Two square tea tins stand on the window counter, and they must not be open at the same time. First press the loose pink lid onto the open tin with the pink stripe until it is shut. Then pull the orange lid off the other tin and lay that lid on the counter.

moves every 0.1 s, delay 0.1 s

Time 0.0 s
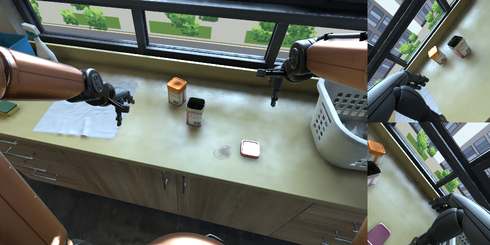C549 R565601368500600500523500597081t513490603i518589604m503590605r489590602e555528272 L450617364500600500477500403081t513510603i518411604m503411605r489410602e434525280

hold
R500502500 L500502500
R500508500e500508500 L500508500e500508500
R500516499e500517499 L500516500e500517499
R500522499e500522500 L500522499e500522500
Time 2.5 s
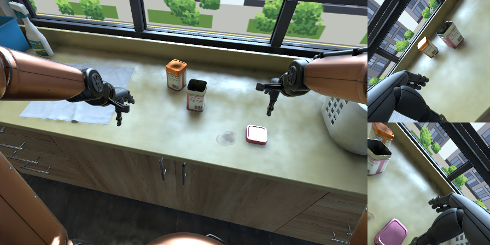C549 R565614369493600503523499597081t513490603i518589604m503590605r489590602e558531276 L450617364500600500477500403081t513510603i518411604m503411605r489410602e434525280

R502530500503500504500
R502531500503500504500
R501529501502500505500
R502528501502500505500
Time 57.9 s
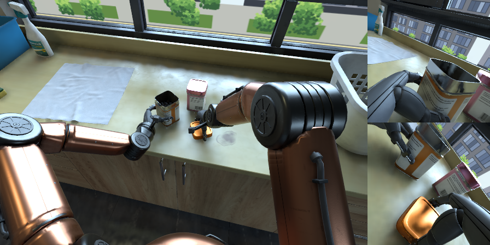C549 R514653375496600500480499598081t512490603i520589604m506589605r492536547e536552300 L478645389573534559563500422067t513500605i520420605m506420605r492463547e405588314

Rr500499504
Rr500498505
Ri499500500r500499505
Rr500499504
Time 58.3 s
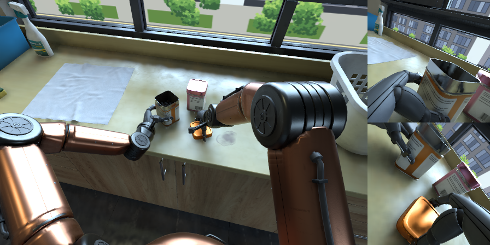C549 R514653375496600500480499598081t512489603i520589604m506589605r492534552e536552300 L478645389573534559563500422067t513500605i520420605m506420605r492463547e405588314

Rr500500503
hold
Rr500500501
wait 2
R500497500
R500494500
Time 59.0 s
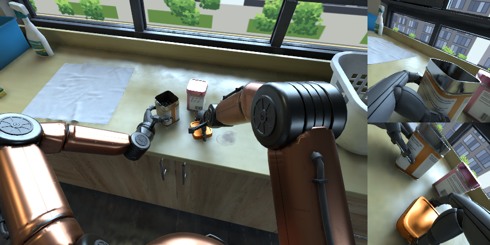C549 R514653375496600500480499598081t512489603i519589604m506589605r492534555e536552300 L478645389573534559563500422067t513500605i520420605m506420605r492463547e405588314

R500489499
R501484499
R501478500
R500474500
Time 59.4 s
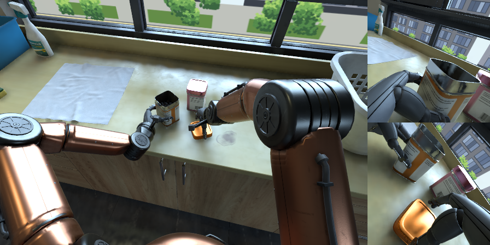C549 R514648375496600500480499598081t512489603i519589604m506589605r492534555e536548297 L478645389573534559563500422067t513500605i520420605m506420605r492463547e405588314

R501473499
R503473498500501500500
R506474496500502499500
R508475495500502499500
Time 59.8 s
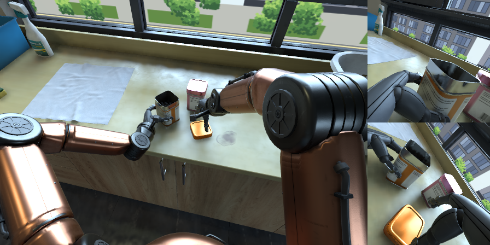C549 R515636375496600500481499598081t512489603i519589604m506589605r492534555e536541291 L478645389573534559563500422067t513500605i520420605m506420605r492463547e404588314

R511476493
R514476492500501499500
R516476490500502499500
R517477488
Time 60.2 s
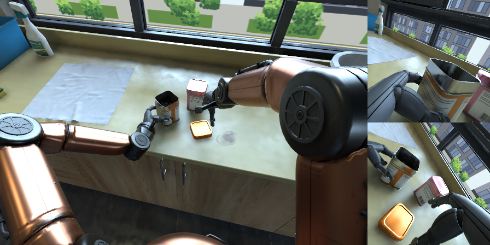C549 R520625371498600500483499599081t512489603i519589604m506589605r492534555e539535284 L478645389573534559563500422067t513500605i520420605m506420605r492463547e404588314

R520477488500501499500
R522478487500502499500
R523480485
R525480484499501500500e513488479
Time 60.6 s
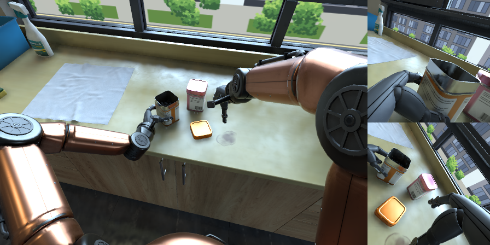C549 R529615366499600501486499599081t512489603i519589604m506589605r492534555e545528275 L478645389573534559563500422067t513500605i520420605m506420605r492463547e405588314

R528482483499501499500e513489478
R526484483500501499500
R523487485
R519490488500501500500
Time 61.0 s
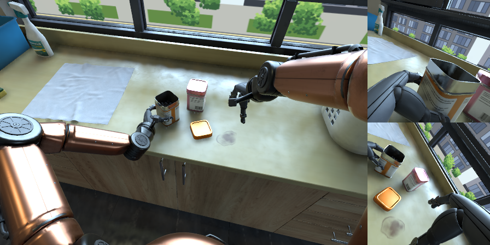C549 R541608358499600501487499599081t512489603i519589604m506589605r492534555e551524266 L478645389573534559563500422067t513500605i520420605m506420605r492463547e405588314

R514494492
R508497495499501500500
R503498498
hold
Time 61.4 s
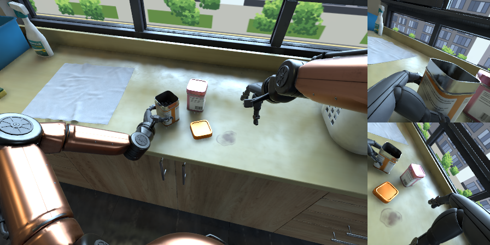C549 R546605355499600500488500599081t512489603i519589604m506589605r492534555e554523263 L478645389573534559563500422067t513500605i520420605m506420605r492463547e405588314

hold
hold
L500499500t502466496i499518500m499517498
L500497501t502468497i499517500m499516498
L500493503500499500500t502470498i499516501m499515499
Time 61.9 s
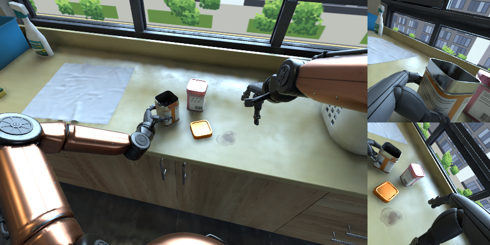C549 R546605355499600500488500599081t512489603i519589604m506589605r492534555e553523263 L478644389573534559563500422067t513500604i520420605m505420605r492463547e405587314

L499490504t502472498i499515501m500514499
L499490506500499500500t502473498i499514501
L498491509500498500500m500513499
L498494512500497500500t502474499
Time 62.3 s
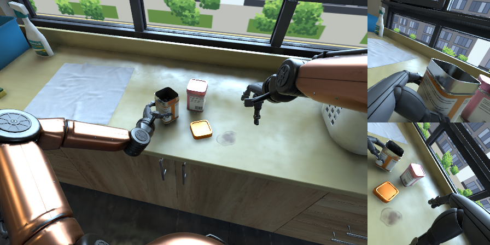C549 R546605355499600500488500599081t512489603i519589604m506589605r492534555e553523263 L478641392572534560564500423068t513500604i520420605m505420605r492463547e406584315

L498496515500496500500
L498498518500496500500
L497498520501495500500t502475499i499513501
L497498521500495500500m500512499e508506507
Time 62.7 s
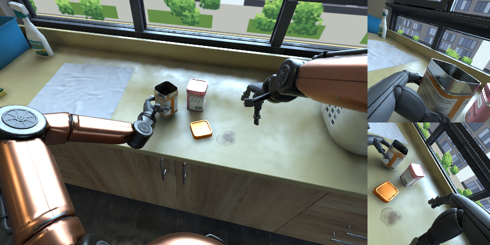C549 R546605355499600500488500599081t512489603i519589604m506589605r492534555e553523263 L476640400568534565569500428068t512501604i520420605m505420605r492463547e409585317

L498498522500496500500
L499498523500496500500
L500498523500495500500
L501498522500495500500
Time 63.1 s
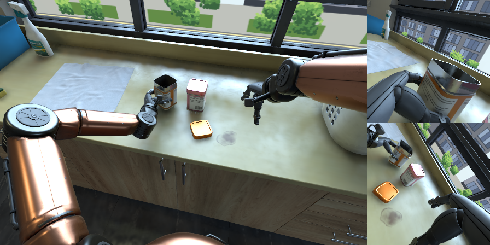C549 R546605355499600500488500599081t512489603i519589604m506589605r492534555e553523263 L476639411563534569574500433068t512500604i519420605m505420605r492463547e414587321

L503498521500496500500
L505499521501497500500
L506499522501497500500
L507500522500497500500
